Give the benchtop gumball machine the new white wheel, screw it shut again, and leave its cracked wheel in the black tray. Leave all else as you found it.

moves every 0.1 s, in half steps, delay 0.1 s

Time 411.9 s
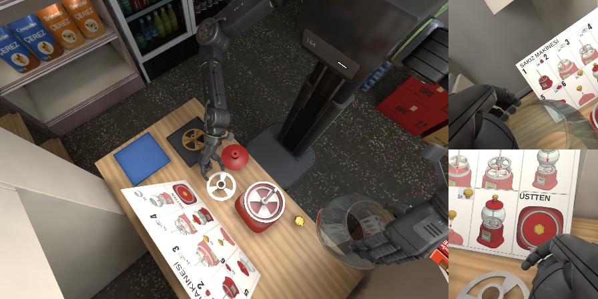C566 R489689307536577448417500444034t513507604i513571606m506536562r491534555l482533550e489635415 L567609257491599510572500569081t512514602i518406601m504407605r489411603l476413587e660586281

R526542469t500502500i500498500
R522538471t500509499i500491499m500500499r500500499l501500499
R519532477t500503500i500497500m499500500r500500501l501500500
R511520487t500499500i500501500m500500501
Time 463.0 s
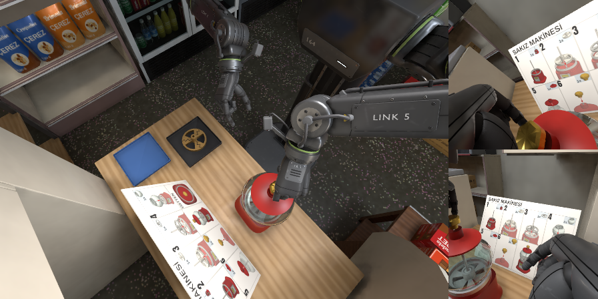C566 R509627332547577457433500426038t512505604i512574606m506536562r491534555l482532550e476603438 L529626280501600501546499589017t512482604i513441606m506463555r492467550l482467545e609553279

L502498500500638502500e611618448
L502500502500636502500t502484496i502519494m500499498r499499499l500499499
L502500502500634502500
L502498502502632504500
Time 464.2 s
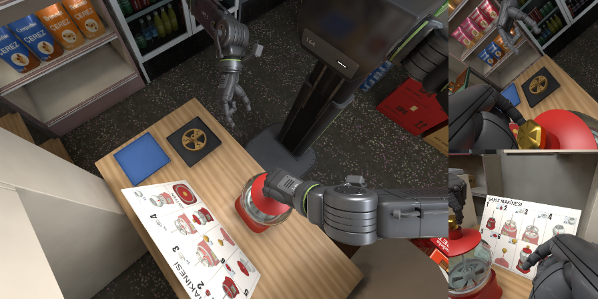C566 R509627332547577457433500426038t512505604i512574606m506536562r491534555l482532550e476603438 L529626279500600500570500429017t514481604i512440605m506462552r492465547l482465543e617578270

hold
L504498502502488500500t499487497i503518495
L504498502502468500500t500494499i501508499
L504500500500430498500t501500500i499500500
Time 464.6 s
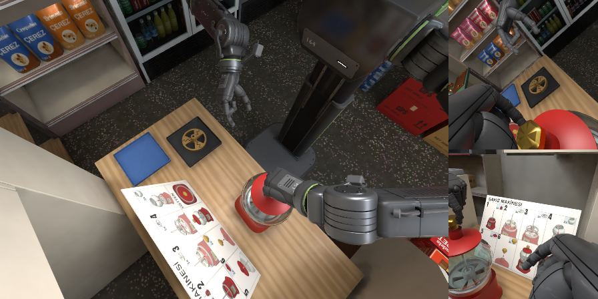C566 R509627332547577457433500426038t512505604i512574606m506536562r491534555l482532550e476603438 L529626279500600499571500429017t513481604i512440605m506462552r492464547l482465543e617578270

L504500500500396498500t501501500i499499500e549464509
L504498502500376500500t501502500i500499500
L502498504500368502500t500503500i500499500e523452513
L502496504500364504500t500505500i500498500e498468508
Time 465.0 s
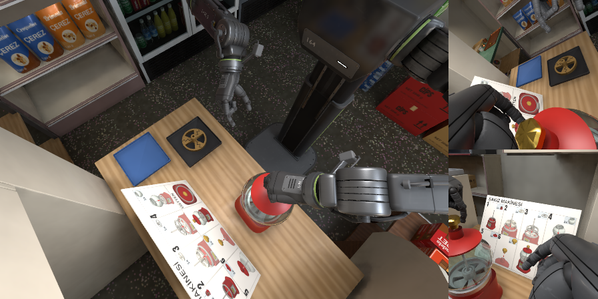C566 R509627332547577457433500426038t512505604i512574606m506536562r491534555l482532550e476603438 L529626279502600499599498483020t513482604i512436606m506462552r492464547l482465543e625571271

L500496504500362504500t500506500i501495499m500501504r500500501l500500501
L498496502498358504500t500505500m500502506r500502505l500502505
L498496504498358504500m500501507r500501504l500501503e407450515
L498498504496358504500i500499500m500500505l501502503e382418536
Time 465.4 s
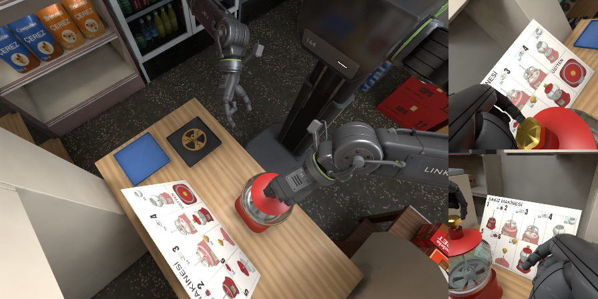C566 R509627332547577457433500426038t512505604i512574606m506536562r491534555l482532550e476603438 L530626279502600501586498551027t513488604i513432605m506463555r492465549l482466544e621568272

L500498504496358502500i500501500m500500504r500500502l501501502e363392565
L502496502494358500500l501501502e353384594
L502494502494362498500m500500502e358398610
L502492502494398498500r500500502l500500501e395432590
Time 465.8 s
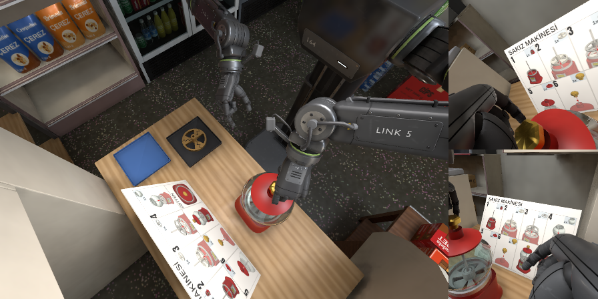C566 R509628331547577457433500426038t512505604i512574606m506536562r491534555l482532550e476603438 L529627280500600502520498598028t513489604i513432605m506464561r492466552l482468548e601552281

L502492502l500500501e441466553
L504494500498478500500r500500502
Ll500500501
Lr500500501
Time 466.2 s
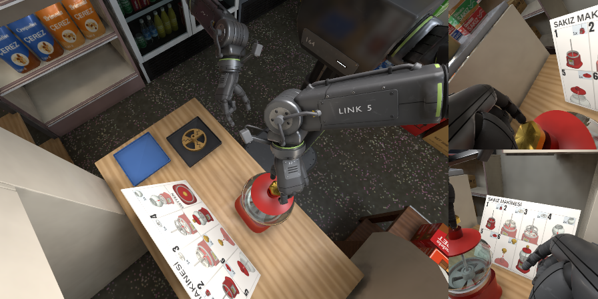C566 R508627332547577457433500426038t512505604i512574606m506536562r491534555l482532550e476603438 L529626280500600500476500597028t513489604i513432605m506464562r492466555l482468549e588543292

hold
hold
Lt500498500i500502500
L502500502t500495500i500505500
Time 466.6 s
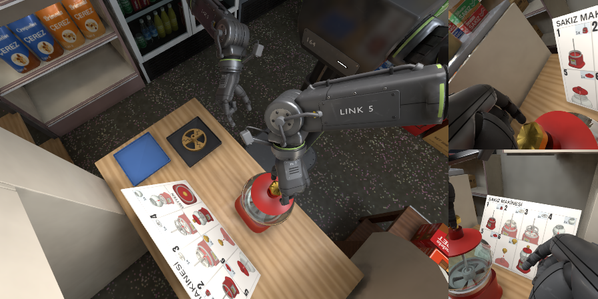C566 R509627332547577457433500426038t512505604i512574606m506536562r491534555l482532550e476603438 L529626279500600500475500597028t513489604i513432605m506464562r492466555l482468550e588543292

hold
Lt500495500i500504500
Lt500496500i500504500
Lt500501500i500504500
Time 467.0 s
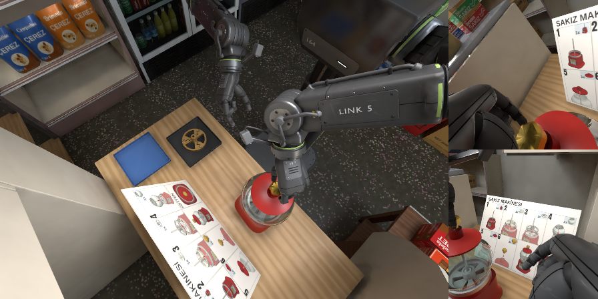C566 R509627332547577457433500426038t512505604i512574606m506536562r491534555l482532550e476603438 L529626280500600500475500597021t513484604i513437605m506464562r492466555l482468550e588543292

hold
Lt500498500i500501500
Lt500490499i501508499m500500499r500500499l500499499
Lt501483497i502514497m500500497r500500497l501500498
Lt501482496i502516496
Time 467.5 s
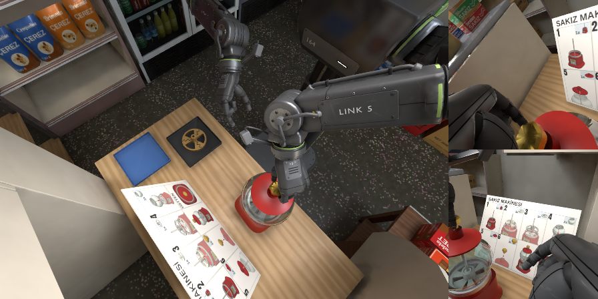C566 R509627332547577457433500426038t512505604i512574606m506536562r491534555l482532550e476603438 L529626279500600500475500597020t513484604i513440605m506464562r492466555l482468550e588543292

L502498500500512500500t502481495i502518495m500500497l501500498
L502498500500528500500m500500497r500500498l501500498
L502498500500564500500r500500498
L502500500500600500500t500487497i501512497m500500497r500500498l500500498
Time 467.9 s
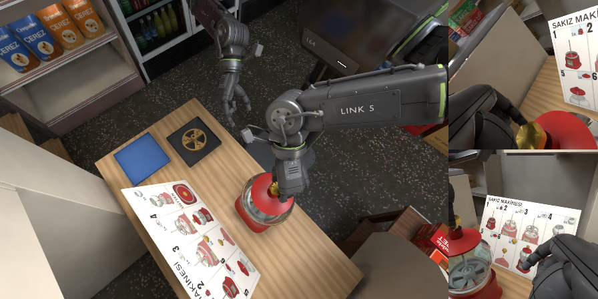C566 R509627332547577457433500426038t512505604i512574606m506536562r491534555l482532550e476603438 L529626280501600500485500599017t513482604i513441605m506463558r492466552l483467547e591543290

L502500502502626500500t500492499i501507499r500500498l500500498e614550428
L502500502502636500500t500490498i501509498m500500497r500500498e635594409
L502500502502638502500t500489498i502512497r500500498l500499498e641632408
L504500498500638502500t500488497i502516496r500499498e627632431
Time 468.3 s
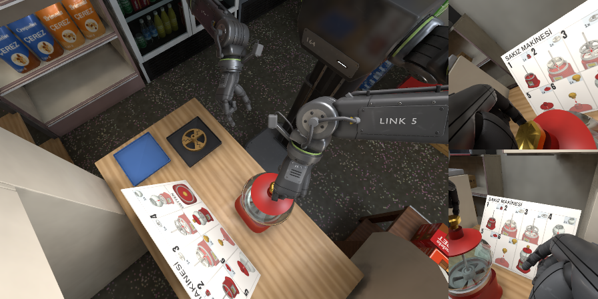C566 R509627332547577457433500426038t512505604i512574606m506536562r491534555l482532550e476603438 L529626280502600501555499584017t513481604i512439605m506463555r492466549l483467545e612555277

L504498498500638502500t501486497i503517496m500499499
L502498500500636502500t501483496i503519495m500499499l500499499
L500498502500634504500t499484496r499499499e533562484
L500498500502632504500
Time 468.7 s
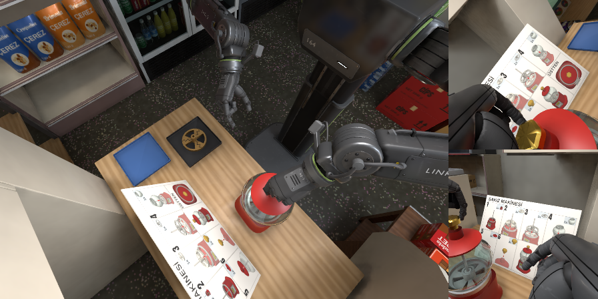C566 R509627332547577457433500426038t512505604i512574606m506536562r491534555l482532550e476603438 L529626279503600499599497517017t514481604i513439605m506463553r492465548l482466543e625570272

L502500500504634504500l500499500
L502500502504636502500
L502498504504608504500
L502498504504564504500
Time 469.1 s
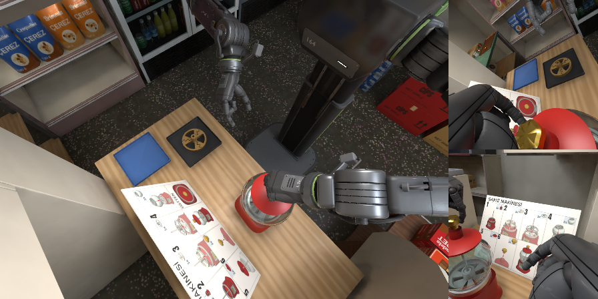C566 R509627332547577457433500426038t512505604i512574606m506536562r491534555l482532550e476603438 L529626279501600498582498443017t514480604i513439605m506463553r491465547l482465543e619578270

L502498504504526502500
Lt499488497i502516496r500499499
Lt499489497i502515496
Lt499487497i502518495
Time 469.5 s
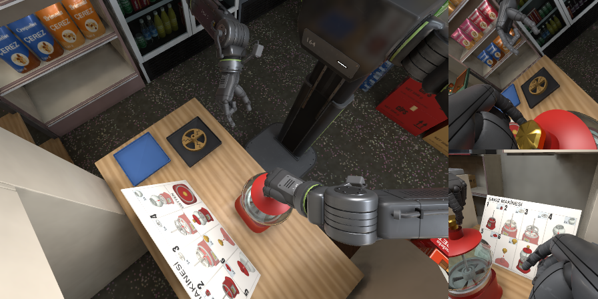C566 R509627332547577457433500426038t512505604i512574606m506536562r491534555l482532550e476603438 L529626279500600500570500428017t513480604i513439605m506463553r491464547l482465543e617579269

L502498502500496500500t500491498i502512497
L502498502500484500500t500497500i500503500
L504498500500462500500t501500500i500499500
L504500500498426500500t501501500i500498500e538480504
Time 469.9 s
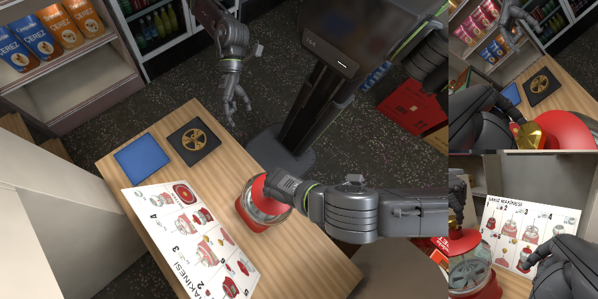C566 R509627332547577457433500426038t512505604i512574606m506536562r491534555l482532550e476603438 L529626279500600500576500435019t512482604i513438605m506463553r491464547l482465543e619579269

L504500500498392500500t501501500i500498500
L504498502500374500500t500503500i500498500
L502496504500368504500t500506500i500495500m500501502r500501502l500500501e517450513
L500496504500366504500i500495500m500500505r500502503l500500503
